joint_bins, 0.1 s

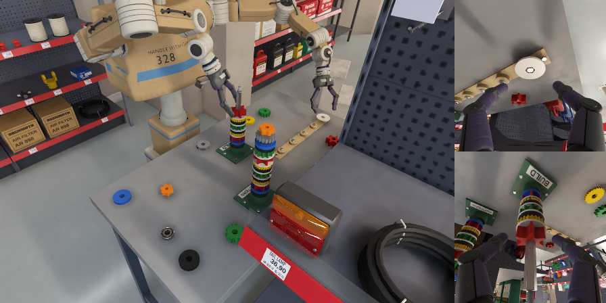R joints 118 1 -102 113 -64 -8 83, 382 11 209, 41 25 -88, -51 86 0, 74, tips 0 -45 146, 0 45 147. L joints 95 58 -121 70 -35 18 -9, 522 463 64, 42 -26 -87, 50 87 -1, 75, tips 0 46 146, 0 -46 147. Torso joints 576. Base. Camera 987 -646 754, -53 55 -65, 71 70 1

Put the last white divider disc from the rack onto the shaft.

132 130 132 136 125 130 135 151 128 128 128 128 128 128 128 128 128 128 128 128 128 151 128 128 128 128 128 128 128 128 128 128
